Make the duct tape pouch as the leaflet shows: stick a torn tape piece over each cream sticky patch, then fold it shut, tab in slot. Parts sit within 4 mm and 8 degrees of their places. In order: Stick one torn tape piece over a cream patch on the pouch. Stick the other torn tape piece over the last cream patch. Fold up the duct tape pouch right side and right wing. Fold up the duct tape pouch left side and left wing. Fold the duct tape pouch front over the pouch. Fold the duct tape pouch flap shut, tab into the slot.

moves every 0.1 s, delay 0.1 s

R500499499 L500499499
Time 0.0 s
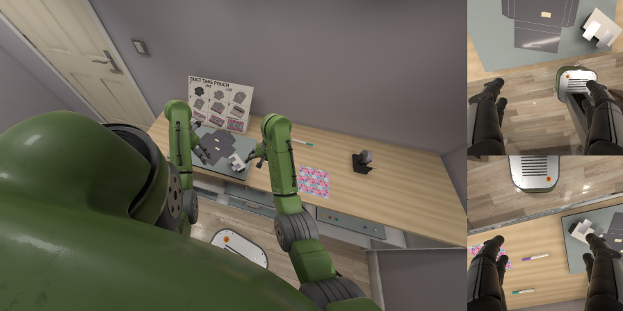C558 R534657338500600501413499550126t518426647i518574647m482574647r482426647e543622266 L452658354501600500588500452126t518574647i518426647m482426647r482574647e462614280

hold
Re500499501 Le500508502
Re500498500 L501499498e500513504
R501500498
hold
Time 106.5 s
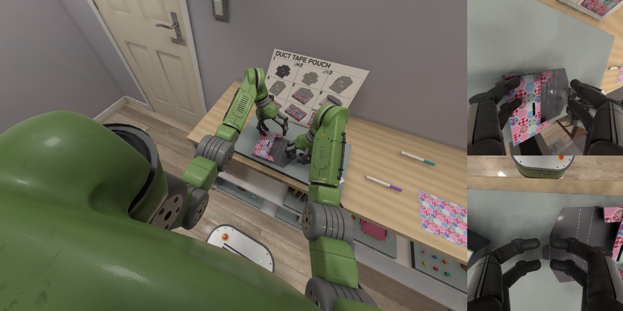C558 R570652345491599505411489544013t519486631i518514631m482514631r482486631e559610269 L547642374547586479577448464080t519548647i518452647m482452647r482548647e486603320

R499507500
R499507500
R497505501 Lm500483499
R495501503500500499500
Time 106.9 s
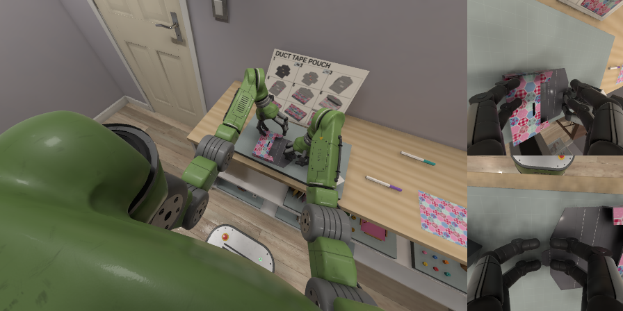C558 R569656345491599505411489545012t519486630i518514631m482514631r482486630e559613269 L547642374547586479577448464080t519548647i518452647m482452647r482548647e486603320

R495500502504500497500 Lm500483498
R497499501509500496500
R498498500511500495500
R498498501511500495500r500503499 Li500496500
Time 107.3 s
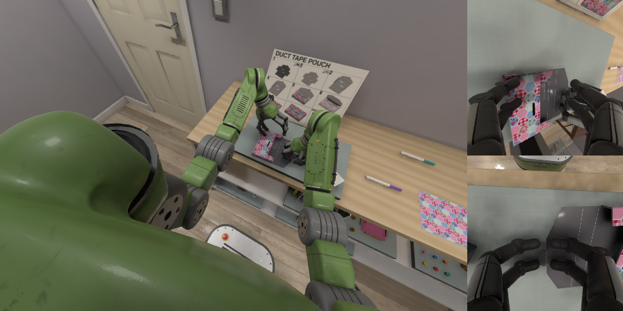C558 R568655346495599511411490544012t519486630i518514630m482514631r482483632e557615267 L547642374547586479577448464080t519548647i518452647m482452647r482548647e486603320

R497498501511500495500
R497499501510499495500r500504498
R498500501509499496500
R499500501507500497500r500501499 Lm500484499
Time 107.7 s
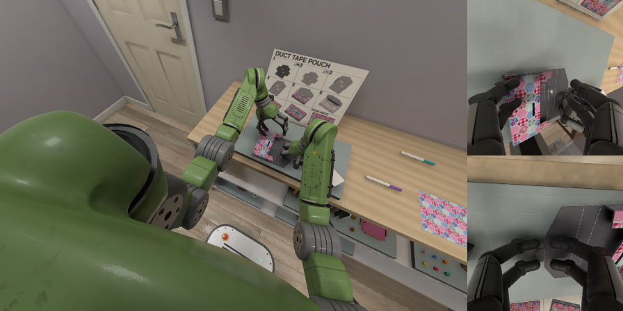C558 R568654347502596527410490542012t519486631i518514630m482514631r482485631e554622259 L547642374547586479577448464080t519548647i518452646m482452646r482548647e486603320

R500498501507500496500r500499500
R501496500507500497500
R504498498499500501500
R506501497490500504500
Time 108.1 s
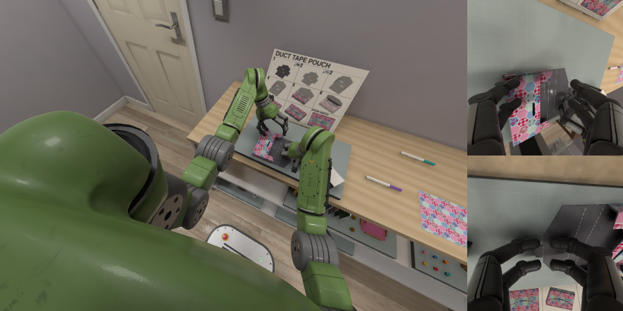C558 R568653348507592538409490541012t519486631i518514631m482514631r482486630e553625254 L547642374547586479577448464080t519548647i518452646m482452646r482548647e486603320

R504503498486500506500
R502504499485500507500
R500504500485500508500
R499503500486500507500
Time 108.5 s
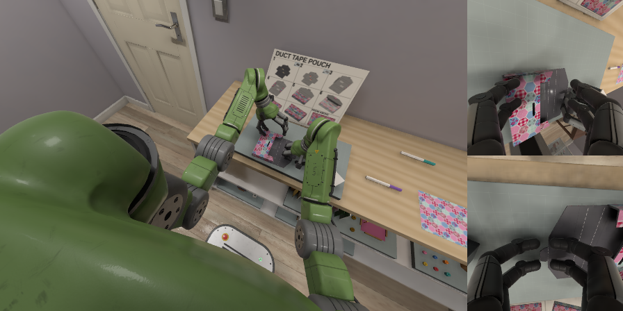C558 R569655346497598518410490543012t519486631i518514631m482514631r482485630e557617265 L547642374547586479577448464080t519548647i518452646m482452646r482548647e486603320

R498501501491500504500
R496500502 Li500496500
R495500502502500499500
R495500501506500497500r500502500
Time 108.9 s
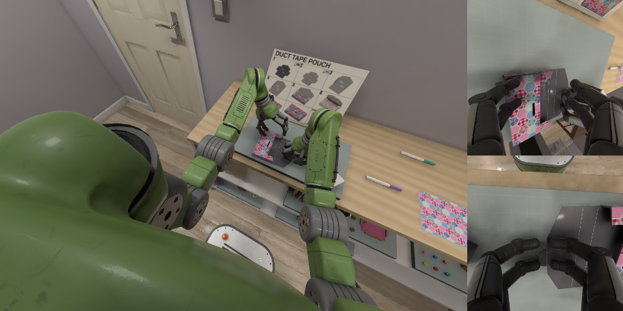C558 R568655346492599507411490544012t519486631i518514631m482514631r482483631e558614268 L547642373547586479577448464080t519548647i518452646m482452646r482548647e486603320

R496500501507500497500 Li500497500
R496499501507500497500r500505499 Lm500485500
Rr500506498
Rr500507498
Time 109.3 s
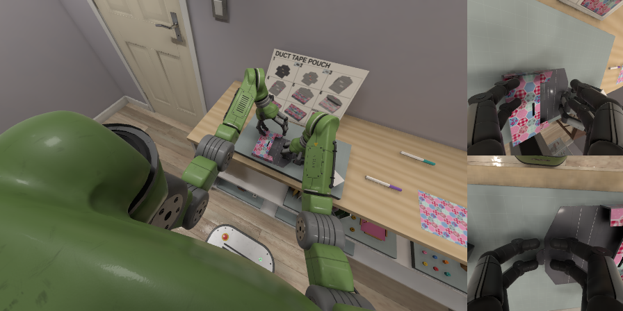C558 R567654347497599517410490543013t519486631i518514631m482514631r482481632e556618265 L547642374547586479577448463081t519548647i518451646m482451646r482548647e486603320

Rr500508498
Rr500508498
Rr500508498
Li500498501
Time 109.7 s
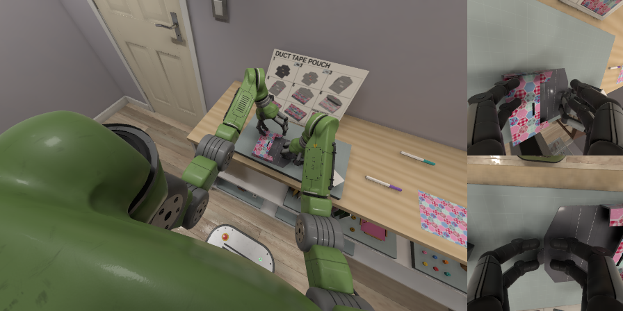C558 R567654347497598517411490544013t519486631i518514631m482514631r482484631e556618265 L547642374547586479578448463081t519548647i518451646m482451646r482548647e486603320

Rr500508498
Rr500507498 Lm500486500
hold
Li500498500
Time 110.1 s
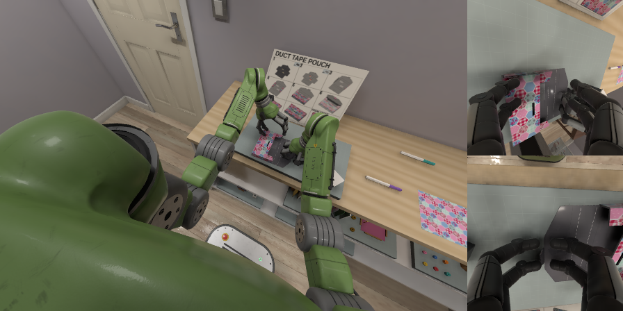C558 R567654347497598517410490543013t519486631i518514631m482514631r482489629e556618265 L547642374547586479578449463080t519548647i518452647m482452647r482548647e486603320

Rr500501500
Rr500499501
Rr500498501
R500499500502500499500r500497501 Lm500485499
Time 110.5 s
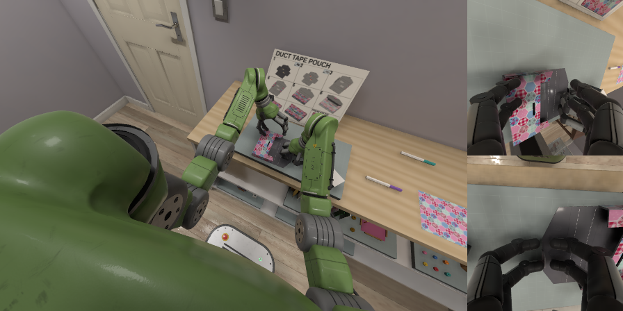C558 R567655347497599517410490543012t519486631i518514631m482514631r482490629e556618264 L547642374547586479578448464080t519548647i518452647m482452647r482548647e486603320

R500498500504500498500r500496501
R500499500506500497500
R500500500508500496500e496507486 Li500497499
R499500500507500497500
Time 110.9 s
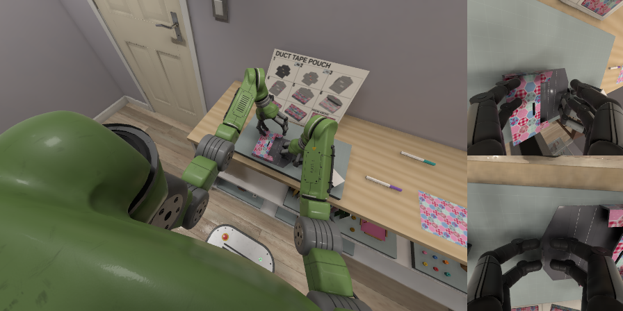C558 R567654347500597522410490542012t519486631i518514631m482514631r482487630e555620262 L547642374547586478578448464080t519548647i518452647m482452647r482548647e486603320

R498499501504500498500r500499500
hold
R499500501501500500500 Li500498500
Lm500484499
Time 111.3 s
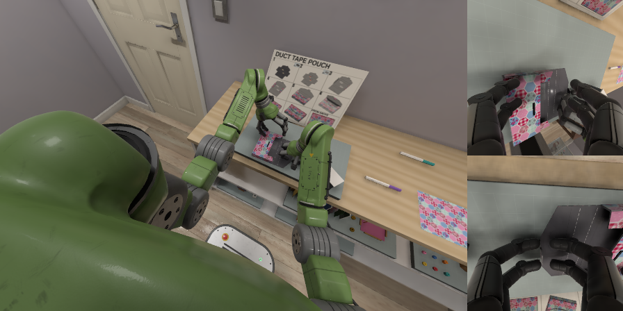C558 R566654348503596529410490542012t519486631i518514631m482514631r482486630e554622258 L547643374547586478577448464080t519548647i518452646m482452647r482548647e486603320

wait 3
Li500498501
hold
hold
R501501498496500502500
R502501496491500505500
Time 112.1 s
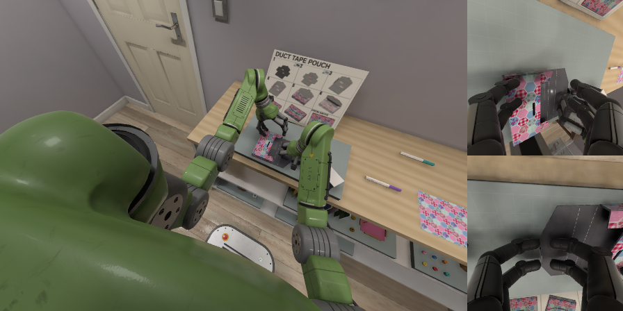C558 R566654348503595530410490542012t519486631i518514631m482514631r482486630e554622258 L547643374547586479578448464080t519548647i518452646m482452647r482548647e486603320

R503502496488500506500 Lm500483498
R504502497486500506500 Li500498500
R503500498488500505500
R501499499491501504500
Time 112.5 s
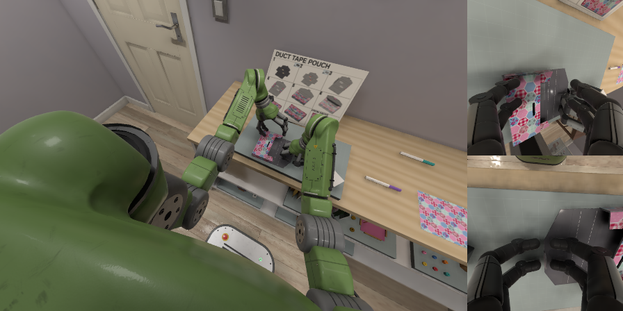C558 R567655346494599511411490544012t519486631i518514631m482514631r482486630e557615267 L547643374547586479578448464080t519548647i518452646m482452646r482548647e486604320

R500500499495501502500
R501500499498500501500
Li500498501m500483499
hold
